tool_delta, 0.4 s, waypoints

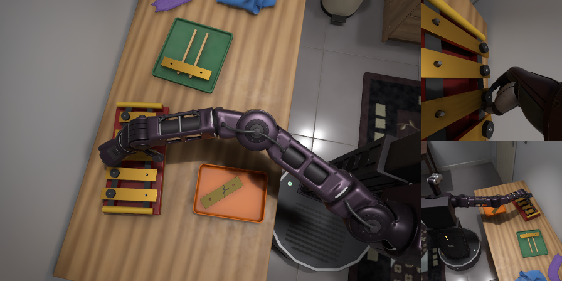R -280 807 168, -25 92 31, -78 0 -62, 15, tips 12 19 105, 13 56 105, 6 36 62, -8 33 55, -18 32 50. Base. Camera 892, -1 97 25, 100 1 0

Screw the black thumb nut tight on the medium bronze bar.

R498500501522538594485t501517496i502485495m500500498r499500498l501501498 B500500500
